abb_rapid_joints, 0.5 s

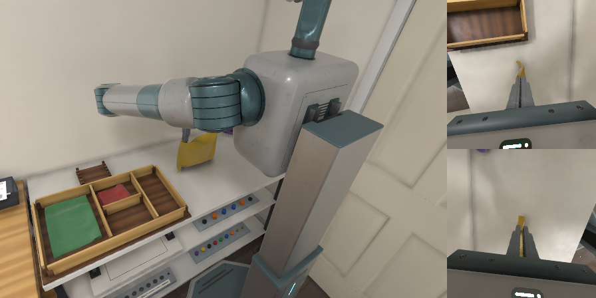R joints 61 40 -79 112 59 -88 -19, 561 -182 203, 13 0 -99, -99 1 -13, 7. L joints 72 19 -93 104 63 -85 -4, 560 18 204, 13 0 -99, 99 -1 13, 2. Torso joints 928. Base. Camera -319 550 855, 62 -56 -56, -60 -79 12
T_ROB_R: MoveAbsJ [61.3,39.6,-79.2,112.2,59.4,-88.3,-18.9], vmax, fine, tool0;
T_ROB_R: g_MoveTo 7.0;
T_ROB_L: MoveAbsJ [71.5,19.2,-93.0,103.5,62.8,-85.1,-4.2], vmax, fine, tool0;
T_ROB_L: g_MoveTo 1.7;
Set_torso [928.0];
Set_base [0.0,0.0,0.0];

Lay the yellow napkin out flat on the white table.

T_ROB_R: MoveAbsJ [54.5,42.3,-83.6,122.2,43.9,-85.9,-10.0], vmax, fine, tool0;
T_ROB_R: g_MoveTo 5.5;
T_ROB_L: MoveAbsJ [66.7,19.8,-98.7,113.2,48.3,-85.9,6.9], vmax, fine, tool0;
T_ROB_L: g_MoveTo 0.0;
Set_base [0.0,0.1,0.0];
